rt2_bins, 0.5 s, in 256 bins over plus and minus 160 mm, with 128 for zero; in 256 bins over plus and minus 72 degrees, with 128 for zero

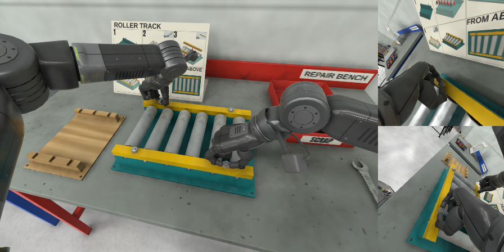R 414 -11 71, 0 0 -100, 4 100 0, 5, tips 17 32 107, 18 60 107, 6 45 63, -10 43 56, -22 42 51. L 636 234 71, 0 0 -100, -53 -85 0, 5, tips 17 -32 107, 18 -60 107, 6 -45 63, -10 -43 56, -22 -42 51. Base. Camera 161 17 459, 69 16 -71, 20 -98 -3

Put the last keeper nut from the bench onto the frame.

0 127 127 127 127 128 78 255 128 128 128 128 128 128 128 128 128 128 128 128 128 128 128 129 130 128 128 128 78 255 128 127 128 128 128 128 128 128 128 128 128 128 128 128 128 128 128 128
